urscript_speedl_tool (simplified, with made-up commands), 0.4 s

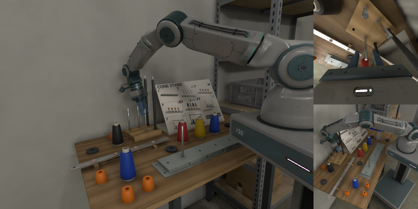R -78 246 887, 26 96 -7, 26 1 97, 40. Base. Camera 392, -1 23 97, 100 5 0

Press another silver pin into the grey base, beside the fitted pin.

speedl(in_tool([0.000, 0.002, 0.024, 0.00, 0.00, 0.00]), a=5)
rq_move(162)
set_base([0.000, 0.000, 0.000])
